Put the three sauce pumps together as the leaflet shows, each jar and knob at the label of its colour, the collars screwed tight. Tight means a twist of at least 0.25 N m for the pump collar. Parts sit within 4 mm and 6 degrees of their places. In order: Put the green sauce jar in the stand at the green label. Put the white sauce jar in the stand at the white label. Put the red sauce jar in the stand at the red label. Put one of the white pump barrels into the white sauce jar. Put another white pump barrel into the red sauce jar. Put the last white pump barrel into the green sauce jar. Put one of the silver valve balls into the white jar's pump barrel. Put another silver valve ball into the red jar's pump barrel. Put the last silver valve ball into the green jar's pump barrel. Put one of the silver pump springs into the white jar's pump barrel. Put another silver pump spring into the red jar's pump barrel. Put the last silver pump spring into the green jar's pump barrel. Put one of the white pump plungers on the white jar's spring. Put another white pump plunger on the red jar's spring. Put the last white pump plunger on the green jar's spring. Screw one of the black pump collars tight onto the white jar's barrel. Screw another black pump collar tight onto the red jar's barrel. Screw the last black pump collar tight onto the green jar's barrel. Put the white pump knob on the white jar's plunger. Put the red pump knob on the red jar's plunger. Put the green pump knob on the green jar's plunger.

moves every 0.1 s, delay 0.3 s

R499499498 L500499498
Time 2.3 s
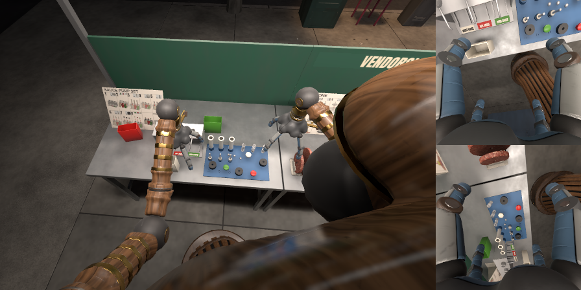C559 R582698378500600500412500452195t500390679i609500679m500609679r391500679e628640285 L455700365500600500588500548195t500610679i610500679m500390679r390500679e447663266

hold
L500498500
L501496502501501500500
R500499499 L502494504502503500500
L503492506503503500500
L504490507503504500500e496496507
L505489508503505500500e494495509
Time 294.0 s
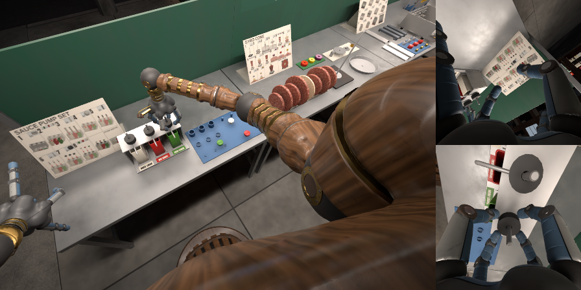C559 R433698404500600500495500600060t500460679i541499678m500539678r461500678e530626365 L340674298462566565414500449057t500539679i646500658m500462679r355500658e354595154

hold
R502491499
R502479499
R502464500
R504454501r502500499e501481512
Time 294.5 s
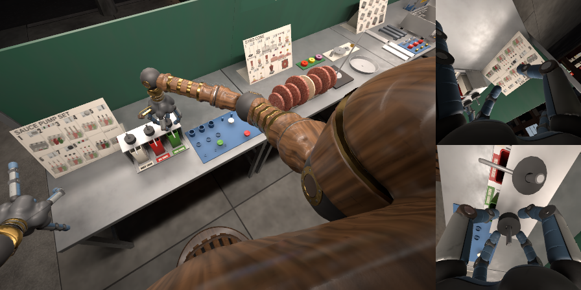C559 R433697404500600500492500600061t500460678i541500678m500540678r459500679e530625365 L340674298462566565414500449057t500539679i646500658m500462679r355500658e354595154

R516457506500497500500t500504500i496500500m500496500r504500499
R531468512499493500500r504500500
R542486516499492500500t500500501i499500500m500500501r500501500
R548502518499492499500t500504499i493500498m500493498r508500498e533500502
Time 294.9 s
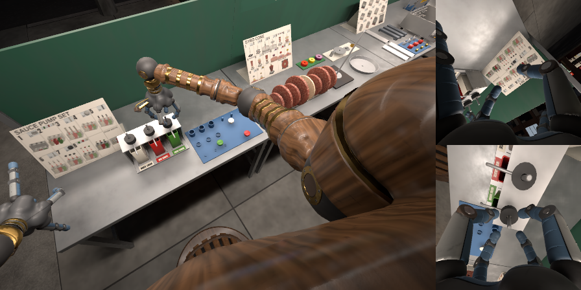C559 R434683404500600501493499600061t500460678i541500678m500540678r459500679e532621368 L340674298462566565414500449057t500539679i646500658m500462679r355500658e354595154

R549514517499492499500t500501500i498500500m500499500r501500500e534503499
R546519517500492500500t500504498i495500498m500494498r506500498e532506496
R545523515500491500500t500499500i502500501m500502501r497500501e530508494
R544524514500489499500e529507493
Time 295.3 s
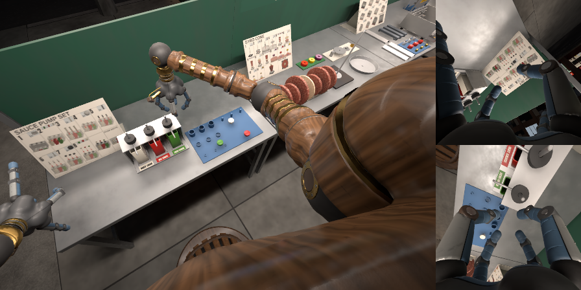C559 R447675410499600500483499598056t500462679i538500678m500538679r462500679e546619371 L340674298462566565414500449057t500539679i646500658m500462679r355500658e354595154

R543525514500487499500t500498501e527506492
R543526514500488500500i501500501r499500501e525505492
R543527515500489500500e524504492
R542527516500490500500e521503493
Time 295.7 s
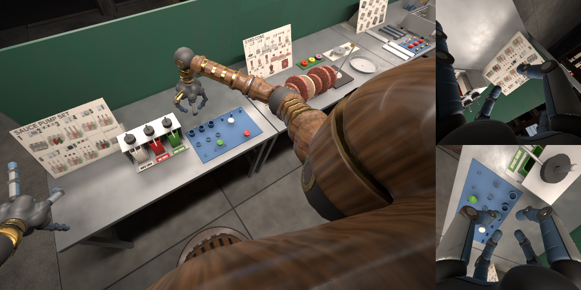C559 R470686418500600500466500594051t500464678i536500678m500535678r464500678e561623368 L340673298462566565414500449057t500539679i646500658m500462679r355500658e354595154

R543527517500490500500
R544526517500490500500
R543527515500490500500
R541528513501490500500e514502494
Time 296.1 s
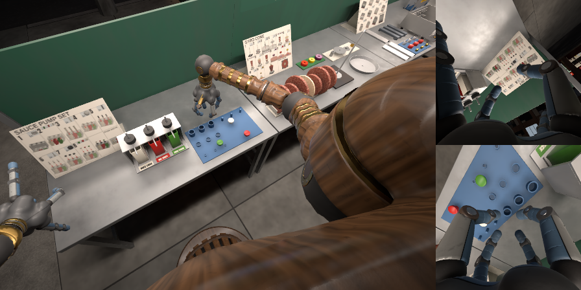C559 R488698426500600500450500587053t500463679i537500679m500536679r463500679e572625364 L340673298462566565414500449057t500539679i646500658m500462679r355500658e354595154

R537526512501492500500
R532522511501493500500
R523518508500493500500
R517514507500494500500
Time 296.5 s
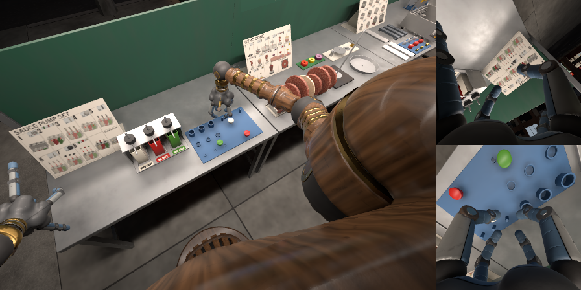C559 R507711433500600499436500577053t500463679i537500679m500536679r463500679e580627360 L340673298462566565414500449057t500539679i646500658m500462679r355500658e354595154

R513515505
R510520503501499499500
R506516502
R503507500501500500500
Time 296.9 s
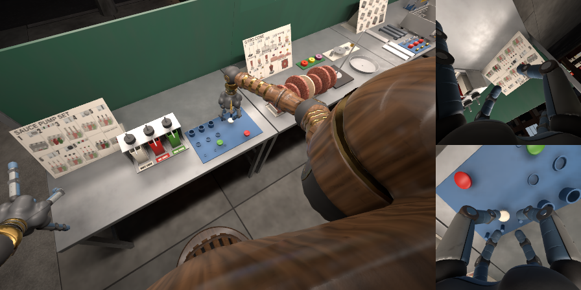C559 R517720437500600499428500570053t500463679i537500679m500536679r463500679e582627359 L340673298462566565414500449057t500539679i646500658m500462679r355500658e354595154

hold
hold
hold
hold
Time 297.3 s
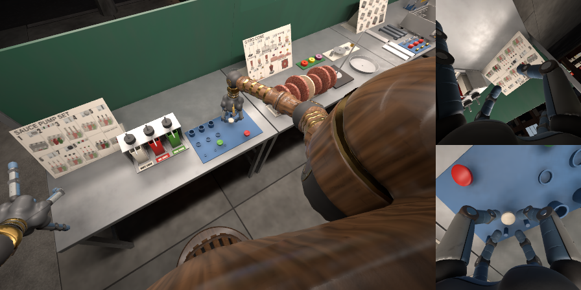C559 R520727439500600500428501569053t500463679i537500679m500536679r463500679e581629358 L340673298462566565414500449057t500539679i646500658m500462679r355500658e354595154

hold
hold
R500499499
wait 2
R501508499e495499503
R502517499t500502500i497500500m500498500r503500500
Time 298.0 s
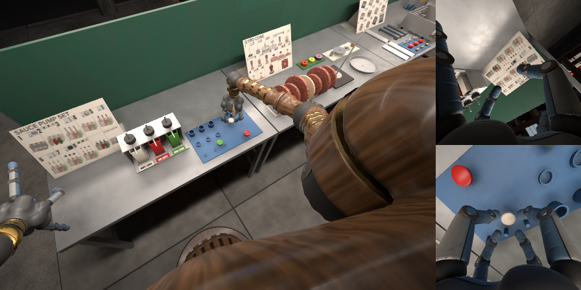C559 R520727438500600500428500569053t500463679i537500679m500536679r463500679e581629358 L340673298462566565414500449057t500539679i646500658m500462679r355500658e354595154

R501519500t500504500i495500500m500495500r505500500
R500517499t500504500i495500500r506500500
R501510499t500504500i494500500m500495500r506500500
Rt500504500i494500500m500495500r506500500
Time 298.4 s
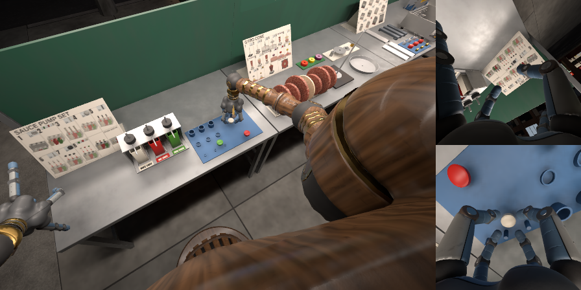C559 R521730439500600500428500569053t500464679i537500679m500536679r464500679e580630358 L340673298462566565414500449057t500539679i646500658m500462679r355500658e354595154

R501498499t500504500i494500500m500495500r506500500
Rt500504501i494500500m500495500r506500500
Rt500504501i494500500m500495500r506500500
Rt500505500i499500499m500499500r501500499
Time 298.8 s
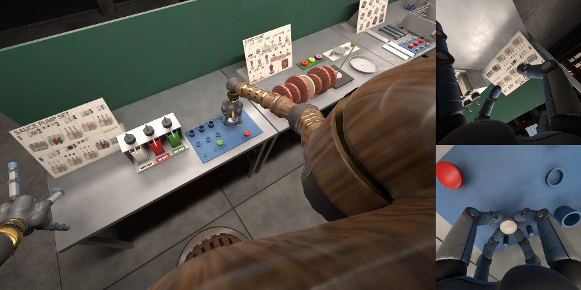C559 R521736438500600500428500569043t500468679i531500679m500531679r470500679e578631357 L340673298462566565414500449057t500539679i646500658m500462679r355500658e354595154

R501498499t500502499i496500498m500498499r504500498
R499487499t500505497i490500495m500491496r511500495
R495473498t500509495i483500492m500484492r517500492
R484465492t500511494i480500490m500481490r520500490e506490505
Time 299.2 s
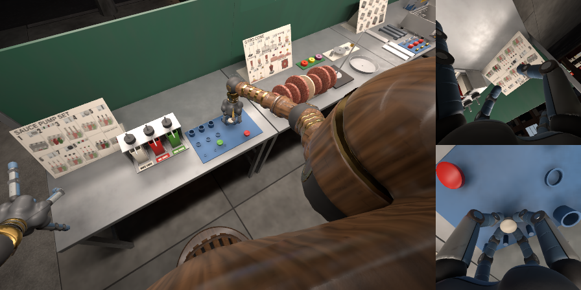C559 R520735439500600500428500569034t500473680i527500680m500527680r473500681e578631358 L340673298462566565414500449057t500539679i646500658m500462679r355500658e354595154

R472465484500499500500m500482491e501491506
R464467481499498500500m500483492e494493507
R461469481499497500500i481500491e489494509
R460470482499497500500e486493510
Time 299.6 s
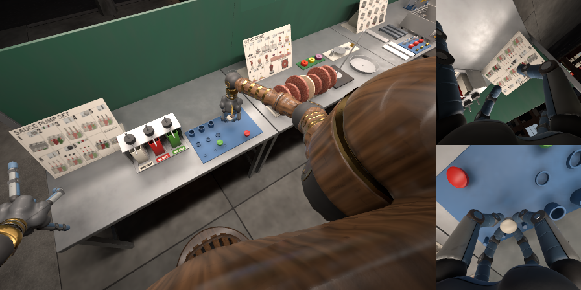C559 R517725437500600501428500569032t500474679i526500679m500526679r475500679e581629358 L340673298462566565414500449057t500539679i646500658m500462679r355500658e354595154

R461470482499498500500e484492511
R461468481499498501500e483492511
R461468480499498501500e481492511
R462468480500498500500e479490512
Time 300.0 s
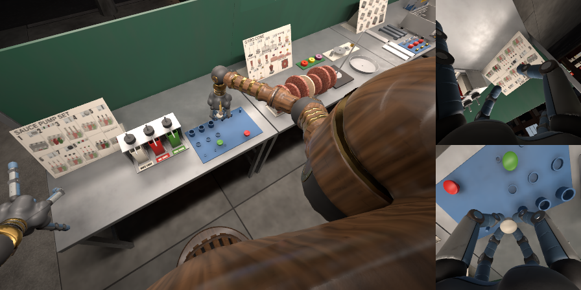C559 R500711429500600501425500567031t500474678i526500679m500526679r475500679e579626361 L340673298462566565414500449057t500539679i646500658m500462679r355500658e354595154

R462468480500497500500e477490513
R461468480e474489513
R460469481499498500500
R459472483499497500500
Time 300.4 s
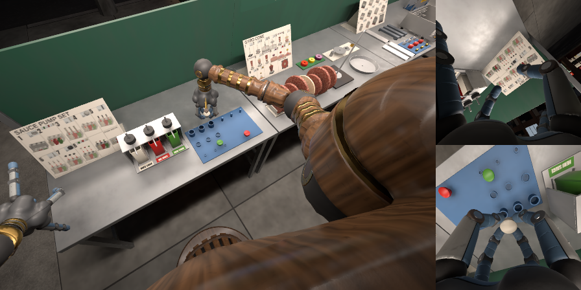C559 R482697420500600501424500564031t500474678i526500679m500526679r475500679e572623366 L340673298462566565414500449057t500539679i646500658m500462679r355500658e354595154

R458476482500497500500
R457478481500497501500e465488509
R457480480e464487508
R457482480500498500500e461489506
